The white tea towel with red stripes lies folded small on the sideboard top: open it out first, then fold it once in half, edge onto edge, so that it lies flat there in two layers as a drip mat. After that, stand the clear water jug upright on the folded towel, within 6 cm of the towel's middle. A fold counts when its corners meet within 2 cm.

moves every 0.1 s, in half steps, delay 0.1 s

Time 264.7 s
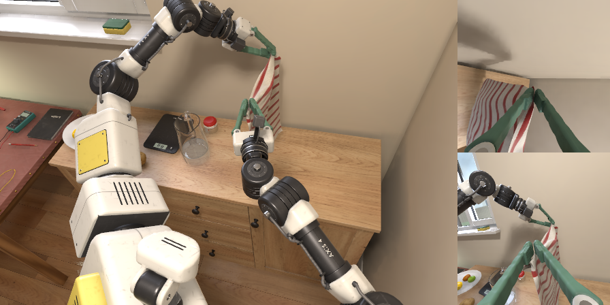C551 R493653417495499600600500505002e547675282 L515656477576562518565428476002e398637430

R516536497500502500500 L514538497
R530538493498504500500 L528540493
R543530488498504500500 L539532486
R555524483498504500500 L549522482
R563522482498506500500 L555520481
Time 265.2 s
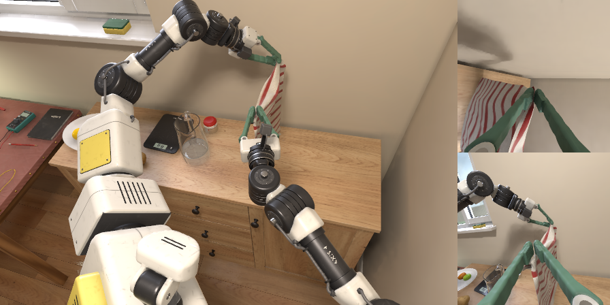C551 R499661416497500600600500503002e550679279 L521663476576563518565428476002e400641432

R563532482496506500500 L559532483
R561546482494506501500 L559548483500500498500
R565558484494508501500 L563560484500500496500
R565566484492508501500 L565566484
R563570482492508501500 L563566484500500496500e537532509
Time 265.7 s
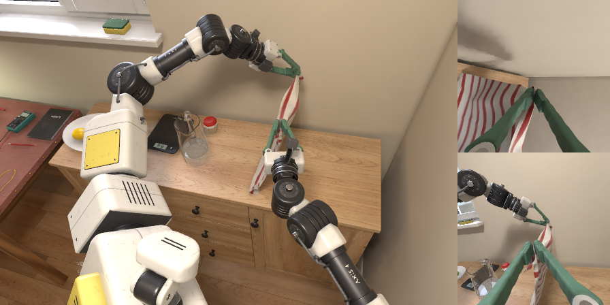C551 R517671411503504600600500497002e557685269 L537674471576562518565428476002e410643432

R562568478492508501500 L559566485500500496500
R558566481492508501500 L555564483500500496500
R557564485490508501500 L555562481500500496500
R557566487488508501500 L555564483
R555568487488508501500 L557564487500500496500
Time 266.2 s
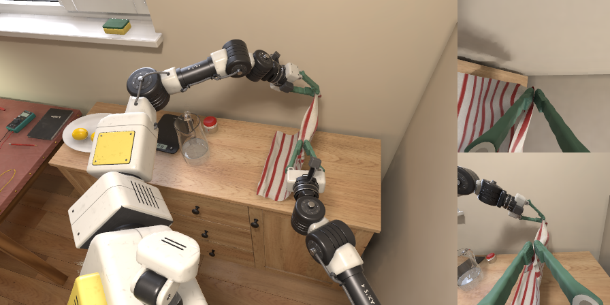C551 R534690406511512599599501489002e561692260 L553692466578560518563426477002e421650434

R557566487488508501500 L557562489
R559564485488508501500 L553562491500500496500
R555564485488508503500 L549560488
R553564485488510503500 L547558486500500498500e542538496
R543554486490508501500 L541550486500500498500e538536497
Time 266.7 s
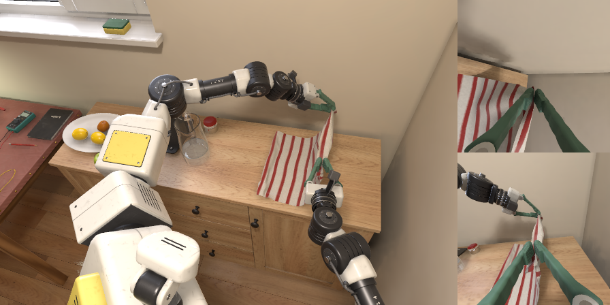C551 R549708402518523596598501482002e563697255 L569710463579559517561424477002e434657432

R533540491492506501500 L531540489e530520493
R518522494 L517522492500500498500
hold
R500500500
hold
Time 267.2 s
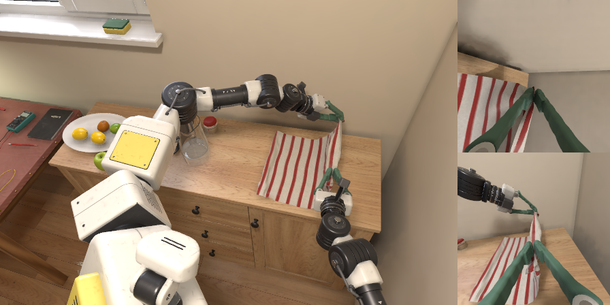C551 R557717400522529593597500477002e563699253 L576718460580558517560423478002e440662431

hold
hold
L500500500
hold
hold
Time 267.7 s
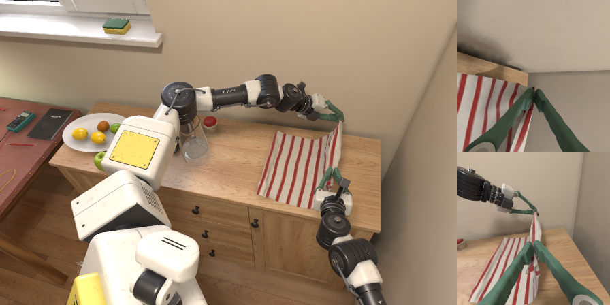C551 R557717400522529593597500477002e563698253 L576718461580558517560423478002e440662431

hold
hold
hold
hold
hold
hold
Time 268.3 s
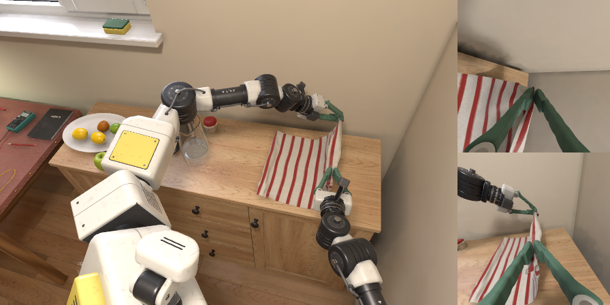C551 R557717400522529593597500477002e563698253 L575718461580558517560423478002e440662431

hold
hold
hold
hold
hold
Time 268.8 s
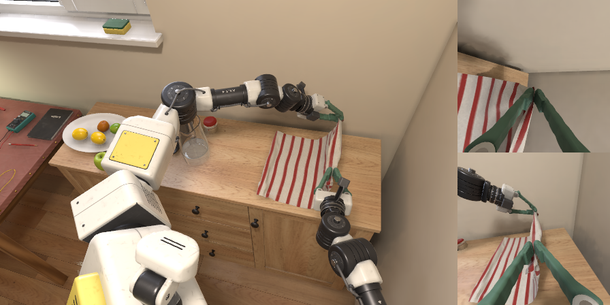C551 R557717400522529593597500477002e563698253 L576718461580558517560423478002e440662431

hold
hold
hold
hold
hold
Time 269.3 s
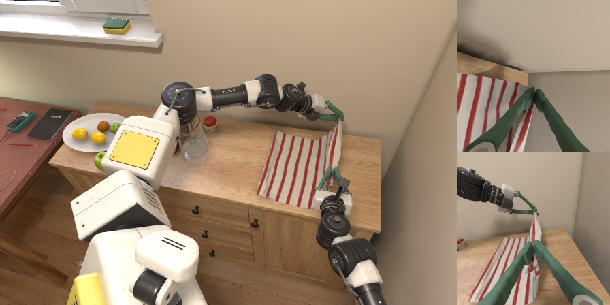C551 R557717400522529593597500477002e563698253 L576718461580558517560423478002e440662431

hold
hold
hold
hold
hold
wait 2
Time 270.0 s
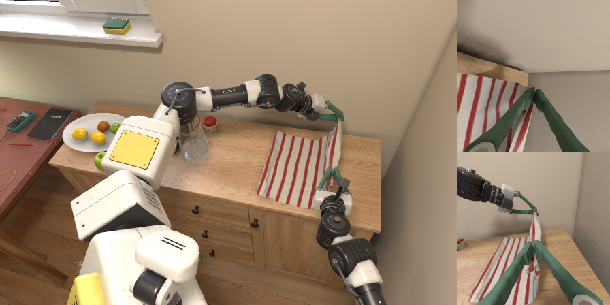C551 R557717400522529593597500477002e563698253 L576718461580558517560423478002e440662431

hold
hold
hold
hold
hold
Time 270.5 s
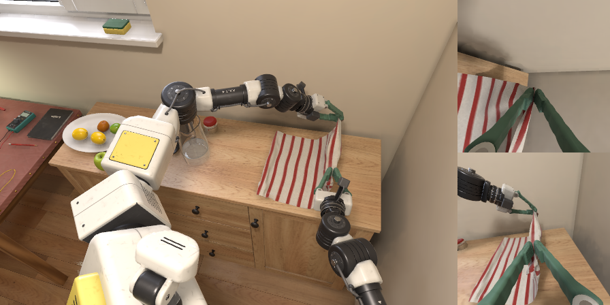C551 R557717400522529593597500477002e563698253 L576718461580558517560423478002e440662431

hold
hold
hold
hold
hold
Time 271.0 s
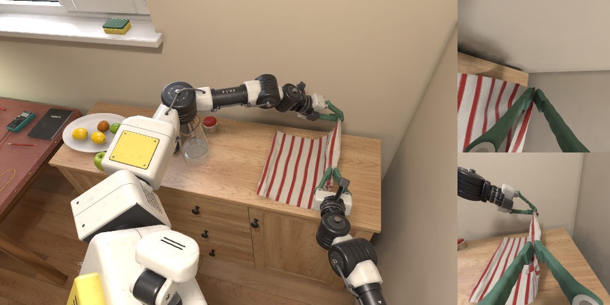C551 R557717400522529593597500477002e563698253 L576718461580558517560423478002e440662431

hold
hold
hold
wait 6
R500486498 L500488500
R502474498498500500500 L502472500
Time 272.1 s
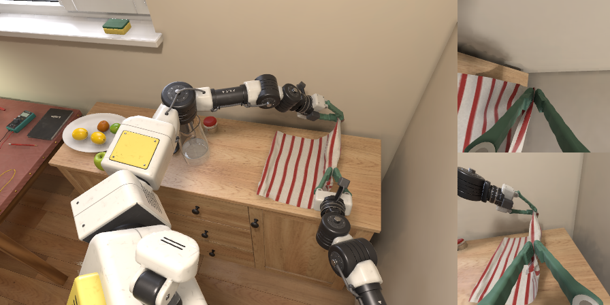C551 R557717400522529593597500477002e563698253 L576718461580558517560423478002e440662431

R502466498 L502464498
R500466500496500500500 L504464498
R502464500 L506462497
R502462500498500502500 L504462500
R502466500496500502500 L502464500
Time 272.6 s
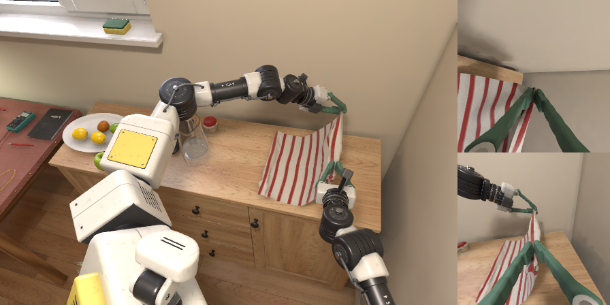C551 R557708399522531593597500477002e564693254 L576708460580558517560423478002e441657430

R502468500 L502468500
R500482500 L502482500
hold
hold
hold
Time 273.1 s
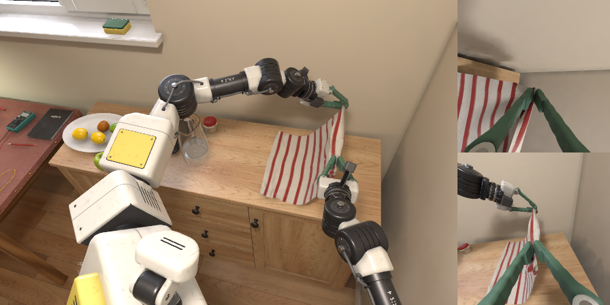C551 R557702399521532592597501477002e564689255 L577703460580558517560423477002e441654429

hold
hold
hold
hold
hold
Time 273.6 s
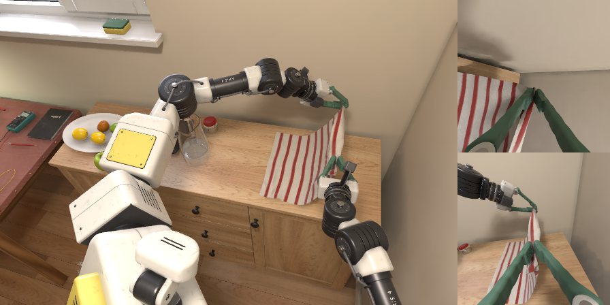C551 R557702399521532592597500477002e564689255 L577703460580558517560423478002e441654429

hold
hold
hold
hold
hold
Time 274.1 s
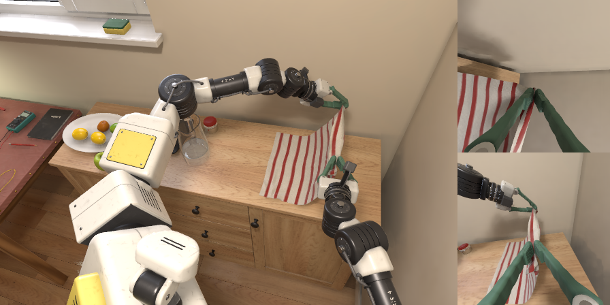C551 R557702399521532592597500477002e564689255 L577703460580558517560423478002e441654429

hold
hold
hold
hold
hold
hold
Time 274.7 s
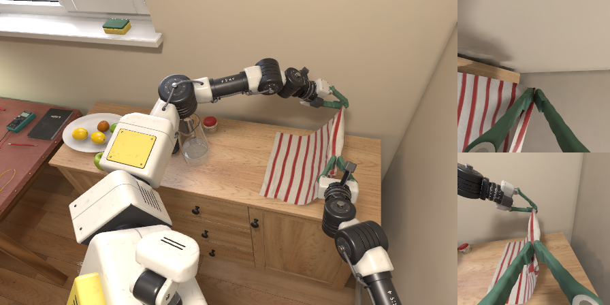C551 R557702399521532592597500477002e564689255 L577703460580558517560423478002e441654429

L500500500
hold
hold
hold
hold
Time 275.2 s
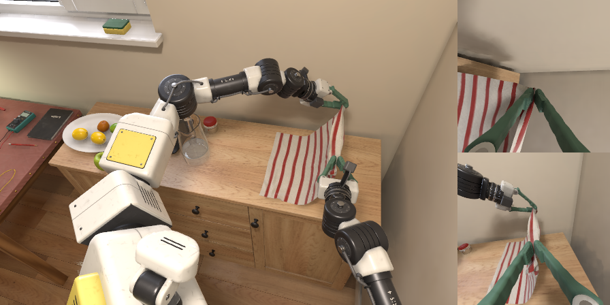C551 R557702399521532592597500477002e564689255 L577703460580558517560423478002e441654429

hold
hold
hold
hold
hold
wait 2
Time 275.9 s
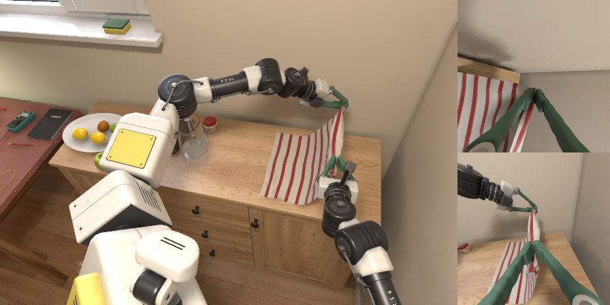C551 R557702399521532592597500477002e564689255 L577703460580558517560423478002e441654429

hold
hold
hold
hold
hold
hold
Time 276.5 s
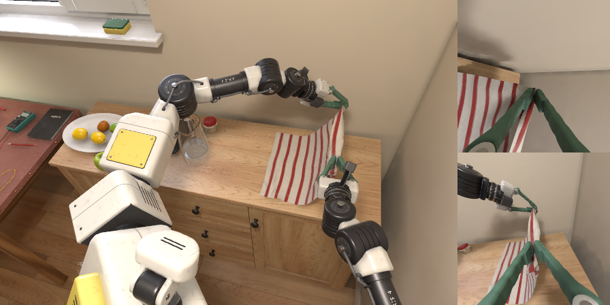C551 R557702399521532592597500477002e564689255 L577703460580557517560423477002e441654429

hold
hold
hold
hold
hold
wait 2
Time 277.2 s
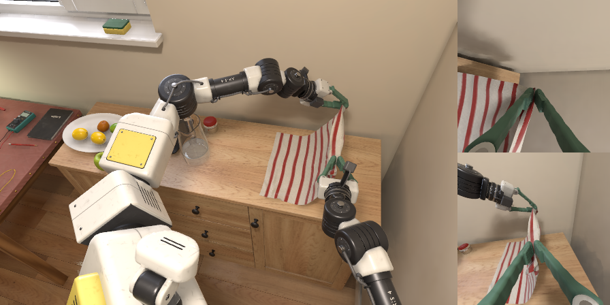C551 R557702399521532592597500477002e564689255 L577703460580558517560423478002e441654429

R500498500
hold
hold
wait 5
R500520500500498500500 L500520502
R500540500e501516494 L500544504e501528506
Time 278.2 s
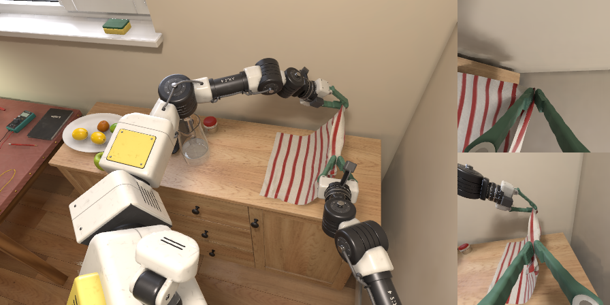C551 R557702399521532592597500477002e564688255 L577703460580557517560423478002e441654429

R502554500 L501558506
R502560502500498500500 L499562506
R495556507502496500500 L489554507502500500500
R485544509502494500500 L479544508502500504500
R463530513502490500500 L461528514501500508500
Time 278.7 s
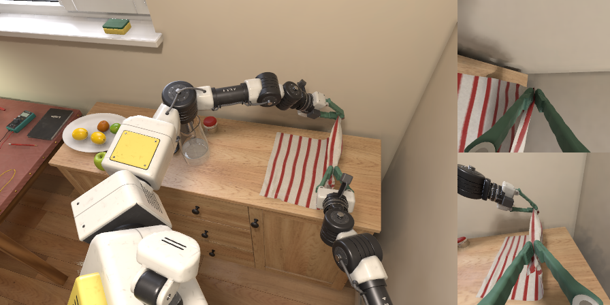C551 R556717400519532593598501480002e564696254 L575718462579558517561424477002e441661431

R445516517502486500500 L447516519503500512500
R439516516502486500500 L442516521503500516500
R443520513502486500500 L446522521504500518500
R445528515502486500500 L446530521504500520500
R445532517500488500500 L446532521506500522500e486494503
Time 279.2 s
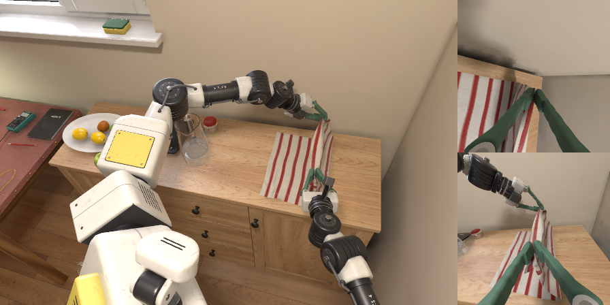C551 R542723404507531595600500492002e561700256 L561724467572567519570433475002e434659433

R443538517500488500500 L443534519506500524500
R445538519500488500500 L443534517506500524500
R445538519500488500500 L445534515506500524500
R447534519500488500500 L447536517506500522500
R453530514500490500500 L451536514506500520500
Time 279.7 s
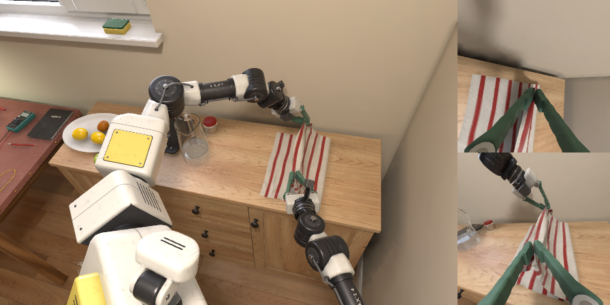C551 R527733410496531595600500504002e556706262 L546734472557579523582450471002e431657433

R463526511500492500500 L459532512506498518500
R478514506 L478516506
R494504501 L494504501500500504500
hold
hold
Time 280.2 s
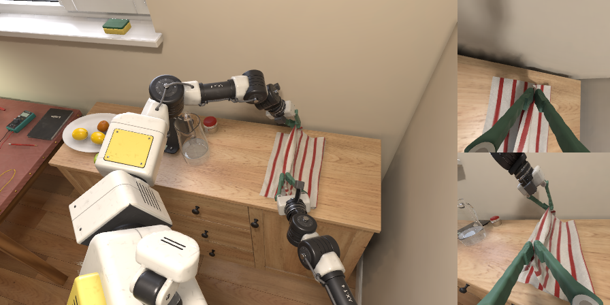C551 R520738412492531595600500509002e553709265 L539739474549584526586459470002e432656433

hold
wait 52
R492510503500498500500 L494512503503500506500
R484524503500496500500 L486526505503500514500
R476534504498496500500 L479536508506500520500
R472538505498494500500 L475540508508500521500
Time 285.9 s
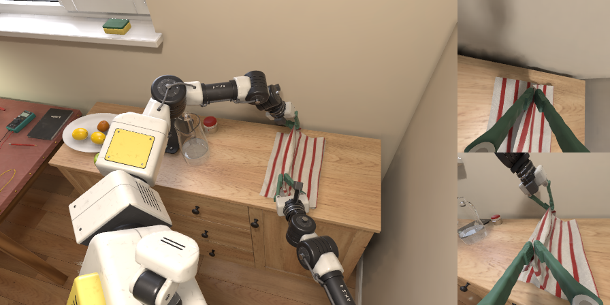C551 R518740412490531595599500510002e552710266 L537742474545585527588464470002e434656432

R470538507500494500500 L471540509508498523500
R471536509500496498500 L471540511506498526500
R472534507498496498500 L475538510506500524500e539516488
R480532504498496500500 L479534508506500520500e533514489
R486530503498496500500e491506509 L482532506505500516500
